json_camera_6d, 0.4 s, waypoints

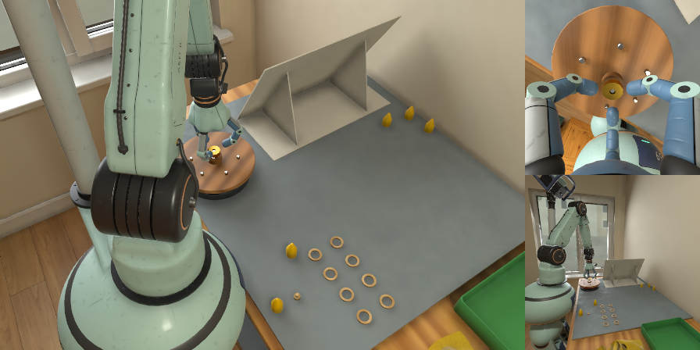R -118 -65 1032, 1 65 76, 69 55 -47, 41, tips 0 -29 132, 24 15 132, -25 15 133. Base. Camera 844, -1 -65 -76
{"arm": {"position": [-0.118, -0.065, 1.032], "rotation": [0.725, -0.527, 0.443, 0.689, 0.548, -0.475], "gripper": 0.041, "thumb": [0.000, -0.029, 0.132], "index": [0.024, 0.015, 0.132], "middle": [-0.025, 0.015, 0.133]}, "base": [0.000, 0.000, 0.000]}

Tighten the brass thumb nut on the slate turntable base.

{"arm": {"position": [-0.119, -0.069, 1.028], "rotation": [0.508, -0.657, 0.556, 0.861, 0.382, -0.335], "gripper": 0.041, "thumb": [0.000, -0.029, 0.132], "index": [0.024, 0.014, 0.132], "middle": [-0.025, 0.014, 0.133]}, "base": [0.000, 0.000, 0.000]}
